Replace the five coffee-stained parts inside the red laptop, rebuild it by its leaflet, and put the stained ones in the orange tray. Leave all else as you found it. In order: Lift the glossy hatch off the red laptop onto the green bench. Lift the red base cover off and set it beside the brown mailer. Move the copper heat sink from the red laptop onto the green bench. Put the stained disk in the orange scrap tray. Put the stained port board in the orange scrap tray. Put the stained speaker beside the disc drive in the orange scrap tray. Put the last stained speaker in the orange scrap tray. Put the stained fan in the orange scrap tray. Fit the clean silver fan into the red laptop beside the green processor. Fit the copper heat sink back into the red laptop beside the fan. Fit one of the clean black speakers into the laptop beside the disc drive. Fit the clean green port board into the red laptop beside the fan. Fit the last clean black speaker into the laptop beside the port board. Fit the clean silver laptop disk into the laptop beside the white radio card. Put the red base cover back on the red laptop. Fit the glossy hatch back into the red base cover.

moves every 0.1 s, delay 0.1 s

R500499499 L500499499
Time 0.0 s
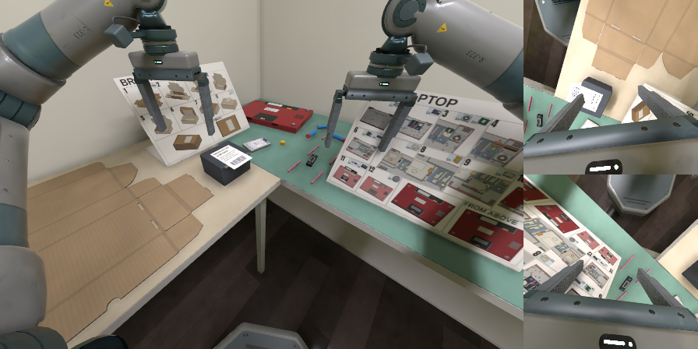C542 R562566350500600500401500514128e625531304 L449557356500600500401500514128e381528323 E508541

R499499500500505500500e499494499
R498499503500513500500e498484496
R496498506500523500500e496470492
R495498509500531500500e493463490
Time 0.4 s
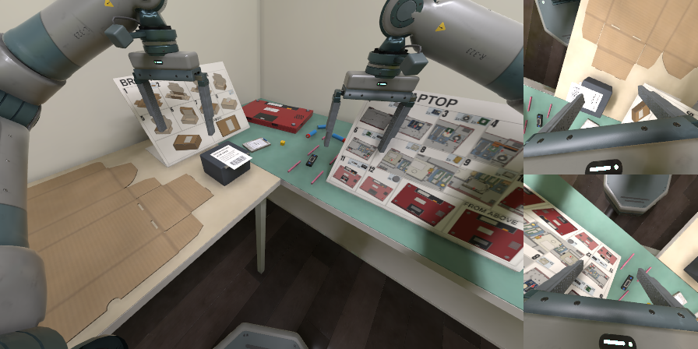C542 R561566351500600500403500523128e625528303 L449557356500600500401500514128e381528323 E508541

R493497510501536500500e490469494
R493498511501539500500e489480499
R493498512501540500500
R493498512500540500500
